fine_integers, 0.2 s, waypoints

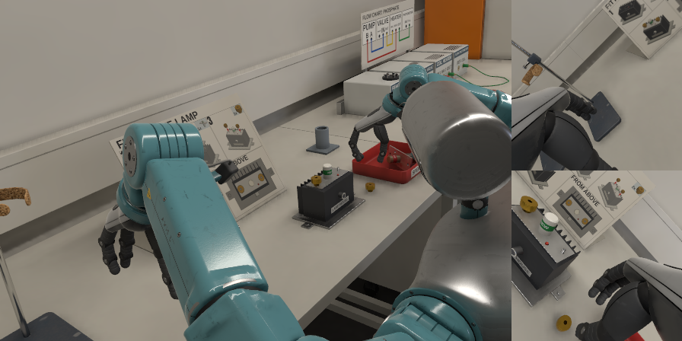R 539 -384 98, 0 0 -100, 98 18 0, 38, tips 15 20 125, 24 73 125, 7 73 125. L 429 398 232, 0 0 -100, -100 0 0, 96, tips 15 12 123, 21 -106 124, 4 -106 125. Base. Camera -79 705 603, 63 -67 -39, -75 -65 -10
53911,-38405,9838,-20126,-24116,2,3831,1505,2007,12468,2416,7347,12512,664,7329,12534,42887,39776,23227,-22212,22214,-8,9600,1512,1197,12310,2122,-10566,12424,412,-10619,12530,0,0,0

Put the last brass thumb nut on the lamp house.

53949,-38439,6901,-18911,-25073,-2,3795,1524,2008,12473,2414,7354,12509,661,7304,12530,42887,39775,23195,-22212,22209,3,9600,1511,1193,12311,2123,-10561,12426,412,-10614,12531,-1,-18,1
